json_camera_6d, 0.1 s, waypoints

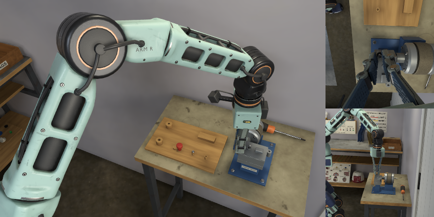R 222 104 797, 10 70 71, 15 -71 68, 13. Base. Camera 773, -8 -70 -71
{"arm": {"position": [0.222, 0.104, 0.797], "rotation": [-0.985, -0.039, 0.171, 0.147, -0.715, 0.684], "gripper": 0.013}, "base": [0.000, 0.000, 0.000]}

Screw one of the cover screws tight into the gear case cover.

{"arm": {"position": [0.221, 0.105, 0.798], "rotation": [-0.990, -0.012, 0.142, 0.108, -0.717, 0.689], "gripper": 0.012}, "base": [0.000, 0.000, 0.000]}
